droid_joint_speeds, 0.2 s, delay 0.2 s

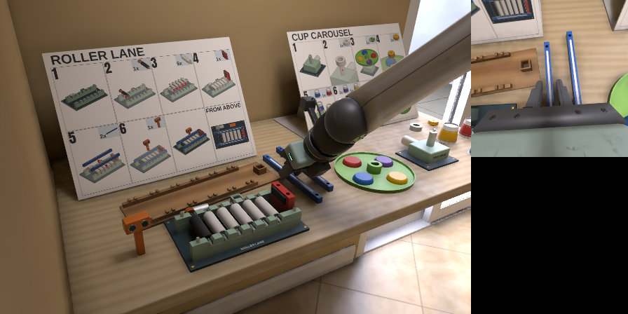R joints 44 64 50 107 -130 31 -86, 669 -51 20, 63 1 -77, 2 -100 -1, 26. Torso joints 535. Base. Camera 106 378 425, 78 -41 -47, -46 -89 1

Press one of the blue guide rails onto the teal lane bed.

[0.00, 0.00, -0.01, 0.00, 0.00, -0.02, -0.02, 1.00, 0.000, 0.000, 0.000, 0.00]
